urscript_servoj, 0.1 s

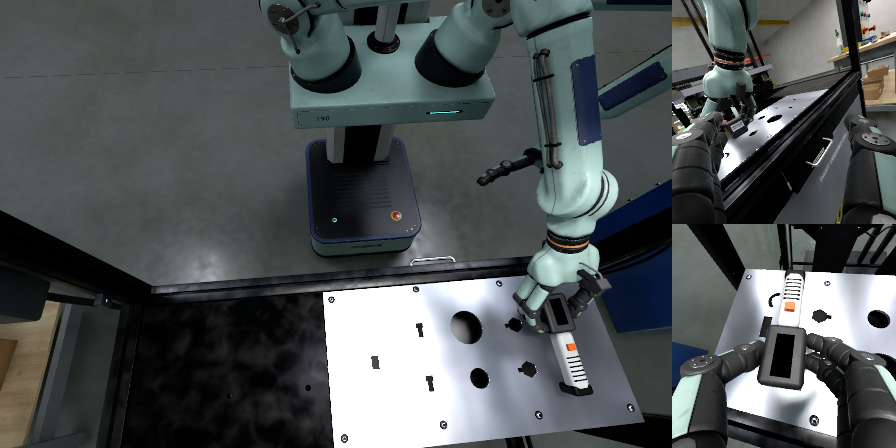R joints -64 78 -44 78 38 18 93, 698 250 70, 57 20 -80, 13 -98 -15, 47, tips 0 -34 176, 15 36 178, -15 35 178. L joints 50 49 -9 135 52 97 -155, 437 260 94, 70 -72 -2, -69 -66 -29, 152, tips 0 92 177, 15 -91 178, -15 -91 178. Torso joints 505. Camera 763 -213 724, -41 6 -91, 9 100 2
servoj([-1.1123, 1.3650, -0.7622, 1.3594, 0.6612, 0.3204, 1.6254]) # right
rq_move(177) # right
set_thumb([0.000, -0.034, 0.176]) # right
set_index([0.015, 0.036, 0.178]) # right
set_middle([-0.015, 0.035, 0.178]) # right
servoj([0.8710, 0.8581, -0.1550, 2.3503, 0.9065, 1.6886, -2.7082]) # left
rq_move(0) # left
set_thumb([0.000, 0.092, 0.177]) # left
set_index([0.015, -0.091, 0.178]) # left
set_middle([-0.015, -0.091, 0.178]) # left
set_torso([0.505])

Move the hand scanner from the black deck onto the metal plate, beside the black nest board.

servoj([-1.1051, 1.3718, -0.7524, 1.3605, 0.6700, 0.3000, 1.6255]) # right
rq_move(201) # right
set_thumb([0.000, -0.011, 0.169]) # right
set_index([0.015, 0.018, 0.174]) # right
set_middle([-0.015, 0.015, 0.173]) # right
